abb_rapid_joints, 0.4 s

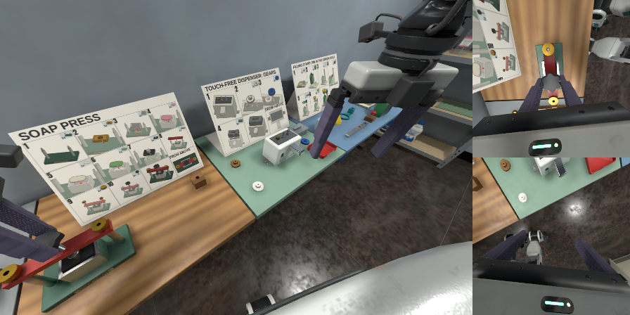R joints -6 118 29 121 -55 93 -123, 321 -330 1047, 0 0 -100, -28 -96 0, 128. L joints 91 70 -78 122 98 -101 -13, 366 303 936, 0 0 -100, -92 -40 0, 44. Torso joints 305. Base. Camera 148 -24 1278, 68 -22 -70, -30 -95 0
T_ROB_R: MoveAbsJ [-5.8,117.6,28.8,121.0,-55.4,93.0,-123.3], vmax, fine, tool0;
T_ROB_R: g_MoveTo 128.0;
T_ROB_L: MoveAbsJ [91.2,70.1,-78.1,122.4,97.6,-100.7,-13.3], vmax, fine, tool0;
T_ROB_L: g_MoveTo 43.8;
Set_torso [305.1];
Set_base [0.0,0.0,0.0];

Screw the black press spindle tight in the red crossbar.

T_ROB_R: MoveAbsJ [-5.8,117.5,28.7,121.0,-55.4,93.0,-123.3], vmax, fine, tool0;
T_ROB_L: MoveAbsJ [91.2,69.6,-78.1,122.3,97.6,-100.9,-60.7], vmax, fine, tool0;
T_ROB_L: g_MoveTo 34.0;
Set_base [-0.1,0.0,0.0];
